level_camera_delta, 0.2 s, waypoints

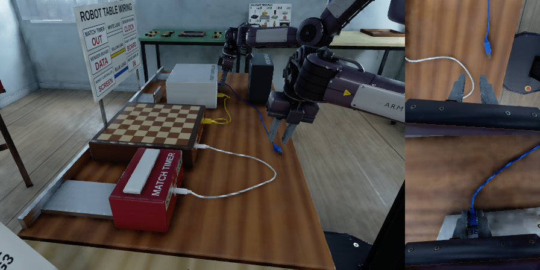R 92 392 1164, -20 98 2, -9 1 -100, 14. L 199 350 593, -15 97 16, 99 16 -5, 26. Base. Camera 1216, 0 50 87, 100 1 0

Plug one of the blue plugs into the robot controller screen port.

R494500499500499501486 L499500500500500500500 B500500500
